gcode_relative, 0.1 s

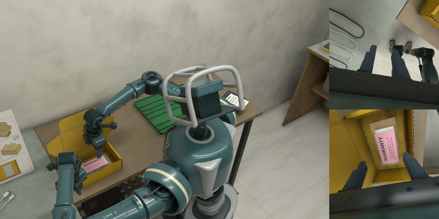R 474 61 143, 12 -6 -99, -90 41 -13, 74. L 393 287 133, 0 0 -100, -13 -99 0, 32. Base. Camera -241 811 1274, 34 -67 -66, -87 -49 5

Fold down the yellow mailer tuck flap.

T1 G91 G1 X3.3 Y-5.3 Z23.5 A-1.7 B-3.7 C0.0 S74.0
